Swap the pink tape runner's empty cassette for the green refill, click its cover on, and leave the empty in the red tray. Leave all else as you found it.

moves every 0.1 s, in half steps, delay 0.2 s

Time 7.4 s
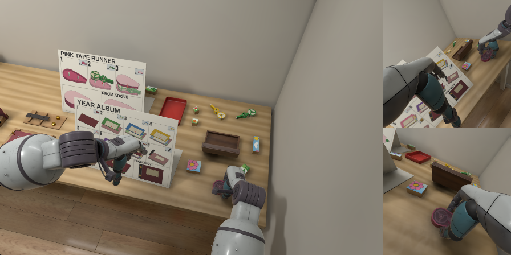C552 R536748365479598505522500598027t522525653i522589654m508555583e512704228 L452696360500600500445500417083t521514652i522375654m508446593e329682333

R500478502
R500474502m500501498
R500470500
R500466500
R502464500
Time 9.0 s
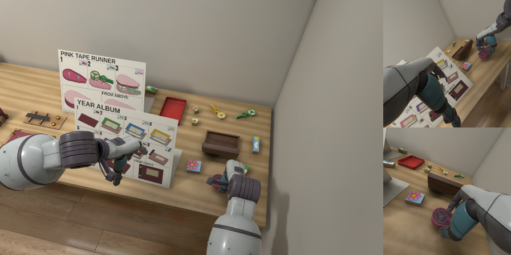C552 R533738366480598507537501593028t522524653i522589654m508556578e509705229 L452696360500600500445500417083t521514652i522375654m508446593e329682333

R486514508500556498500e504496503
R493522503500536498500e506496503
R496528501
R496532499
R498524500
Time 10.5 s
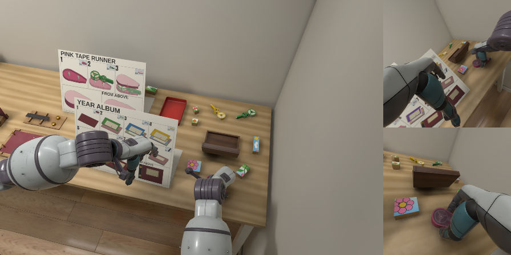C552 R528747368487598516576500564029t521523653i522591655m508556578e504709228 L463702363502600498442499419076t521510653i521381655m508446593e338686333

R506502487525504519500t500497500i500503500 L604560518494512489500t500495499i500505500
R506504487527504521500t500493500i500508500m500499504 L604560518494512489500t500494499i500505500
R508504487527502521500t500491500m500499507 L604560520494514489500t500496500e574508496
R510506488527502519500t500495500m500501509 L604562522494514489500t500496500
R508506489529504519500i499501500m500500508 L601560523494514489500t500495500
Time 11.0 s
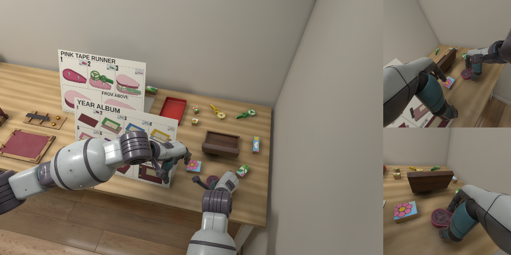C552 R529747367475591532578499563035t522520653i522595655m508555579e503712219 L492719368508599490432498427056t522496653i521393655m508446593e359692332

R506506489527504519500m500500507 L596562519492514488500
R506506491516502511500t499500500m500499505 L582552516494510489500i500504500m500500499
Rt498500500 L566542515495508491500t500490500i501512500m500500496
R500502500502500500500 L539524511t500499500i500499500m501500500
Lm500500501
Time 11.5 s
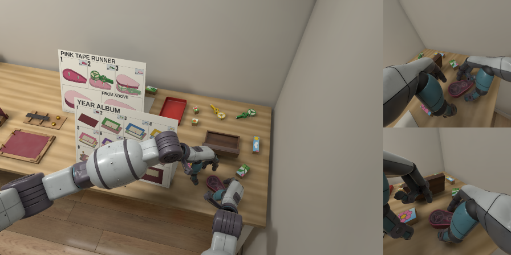C552 R530748365463578551579498561041t523515653i521599655m508555591e501716209 L516733372513597481424498436049t522490653i521395655m508446593e381692330

Rt496501500 L500500500
Li500498500
R502502500500500500500 L502502500
R504504501500498500500 L507512495500498498500
R506504501500496500500 L512524490500496498500
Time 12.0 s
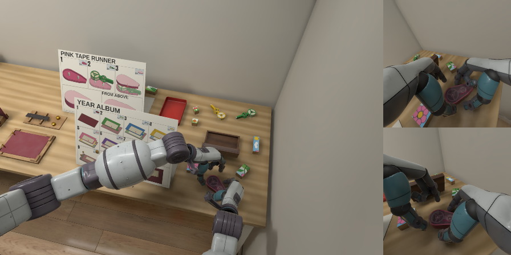C552 R530748365463577552579498561040t522516653i521599655m508554592e501716209 L523738374516597480422500438047t522488653i521395655m508446593e386691329

Rt496501500 L512530492
L507528497
Rt496502500 L502526500
L500522500
L500512500
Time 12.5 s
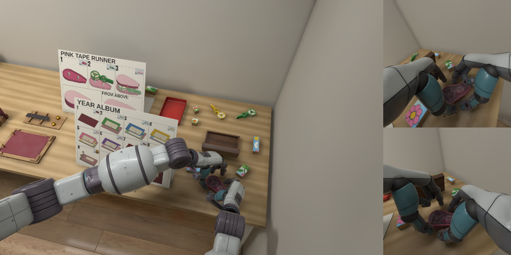C552 R531748365461576552578498562041t522515653i521599655m508554592e502715209 L525743372517597480423500436047t522488653i521395655m508446593e387693327

Rt495502499
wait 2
Lt500498500i500502500
R500504500500500498500 L500502500t500494500i500505500
Lt500491500i500508500
Rt497502500 Lt500489500i500510500
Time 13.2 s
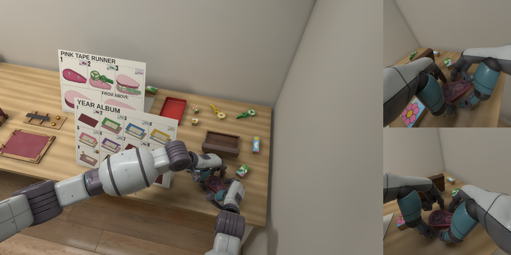C552 R531747365461576551578498562040t521516653i521599655m508554592e502715209 L525746372517597480423500436047t522488653i521396655m508446593e388694326

Lt500489500i501511500
Lt500490500i501511500
Lt500496499i501506499
L502498500t501482496i502520496m500500497
L500494500t503468492i505533491m500501496
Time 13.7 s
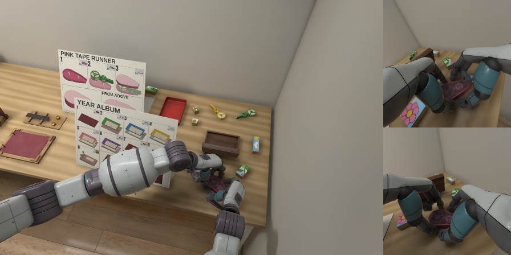C552 R531747365461576552579498562040t521516653i521599655m508554592e502715209 L525746372517597480423501436032t522478654i522406655m508446593e387694326

L500486500t503464490i505535490
R495504505 L500482502t504462490i506538489m500500496
R492504511 L500484502m500500496
R492504511t499501500 L500490500m500500496
Lt504461489i506537489m500500496
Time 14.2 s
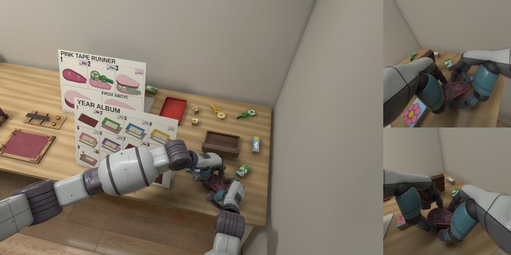C552 R530747365461576552579498562040t520517653i521599655m508554592e502715209 L525744372517597480423501436029t522477653i522408654m508446588e387694327

Rt501500500
Rt501500500 Lm500500496
Rt501502500i500498500
R498504502500500498500t500505500i500495500 Lm500499497
R496506501t501508500i501492500
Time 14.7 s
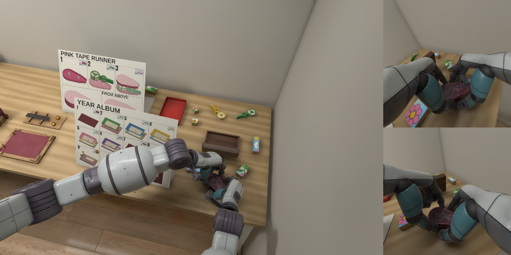C552 R530747366461577551578498562039t520517653i521599655m508554592e501715210 L525743372517597480423500436030t522477653i522408654m508446583e387694327

Rt500511500i501490500
Rt499511500i501489500
Rt499510500i501489500
Rt499504499i501494499
R500504500500500498500t500518496i503480495m500500497
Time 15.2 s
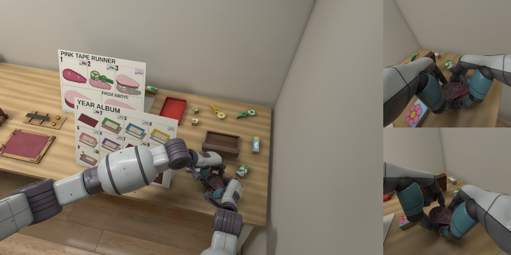C552 R529748366462577552578497562027t523525653i522590655m508554592e501715210 L525743372517597480423501436030t522477653i522408654m508445579e387694327

Rt501532490i505468489m500499496
Rt502536489i506465488
Rt502538488i507463487m500500496
R500504500m500500496 L502496498
R500506502m500500496 L505492497
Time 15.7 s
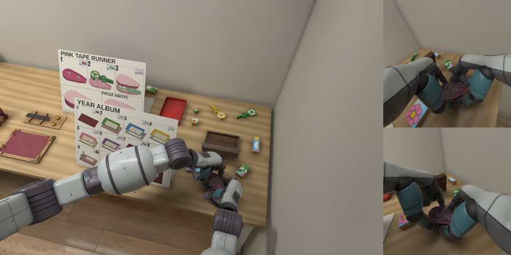C552 R529748366462577552578497562023t523527653i522587655m509554589e501715210 L525743372517597480423500436030t521477653i522408654m508445579e387694327

Ri501462486m500500496 L507492495
R498508502 L507492495500500500500
Rt503537488m500500496 L505492497
L502492498
R498504502m500501497 L502494500
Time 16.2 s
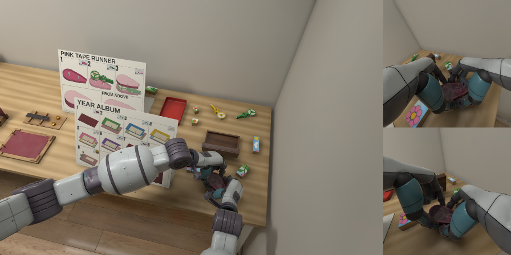C552 R529748366462577552579497562023t523527653i529587655m509554583e501715210 L525741371517597481423501436030t522477653i522408654m508445579e387693327

R498502502 L502494502
Rt504536488m500502499
hold
hold
Rt504528493i500469490
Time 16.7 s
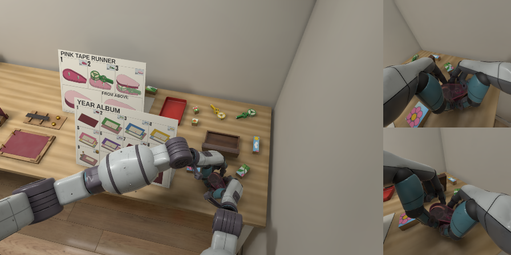C552 R529748366462577552578497562023t523528653i528587655m509555579e501715210 L526739371517597481423501436030t522477653i522408654m508445579e388693327

Rt501510498i499490498
Rt500499500i501500500
Ri502501500
Rt499499500
Ri501500500
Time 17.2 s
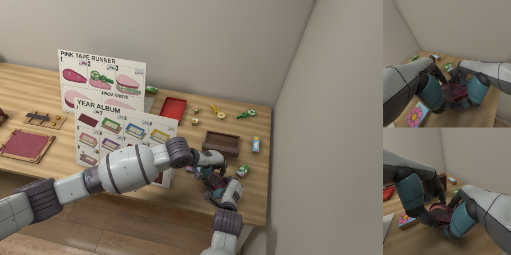C552 R529748366462577552578497562026t523526653i526589655m509556579e501715210 L526739371517597481423501436030t522477653i522408654m508445579e388693327

Rt499497500i500501500
Rt498493500i498505500m500500503
Rt498488500i496509499m500496507
R500502500t497487500i495508499m500499509 Lt503460488i506539488m500499499
Rt497489500i496504499m500500508
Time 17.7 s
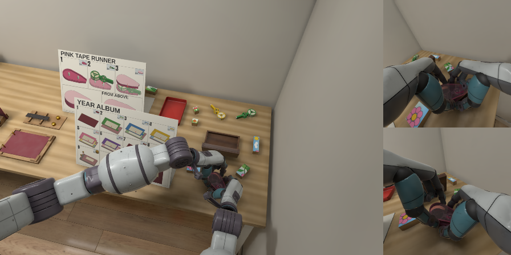C552 R529748367462577552578497562029t523525653i527592656m509556580e501715210 L526739371517597481423501436030t522477653i522408654m508445579e388693327

Rt497492500m500501507
Rt497495500
Rt497497500m500500504
Rt497499500
R500502498t497500500m500501503
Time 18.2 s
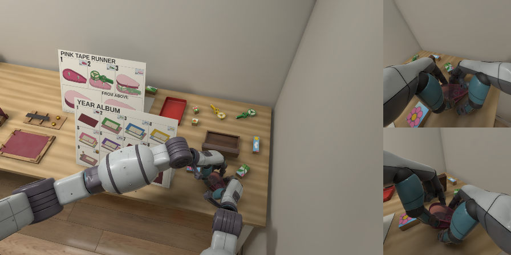C552 R529747366462577552578497562045t522512653i522600654m509554591e501715210 L526739371517597481423501436027t522474653i522410654m508444578e388693327

R503498494t497501500
R510484488t497502500e517496487 L500496500
R515470482t498503500e521494481 L500490500
R518456481t501503500m500500499e521492481 L500480502
R513458482t502503500e519494483 L498476502
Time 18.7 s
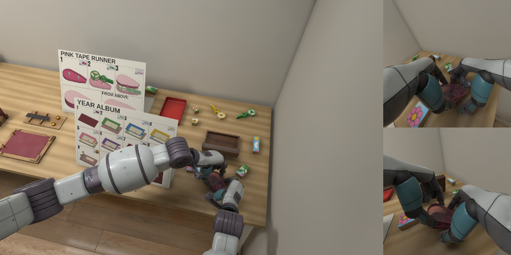C552 R531745365463577552579497562044t519513653i522600654m509555595e502715209 L526739371517597481423501436028t521476653i522410655m508444578e388693327

R508472487t502502500e512496490 L490474509
Rm500499499e503498494 L488474512
L484464522
L480460523
L478444521e481478527
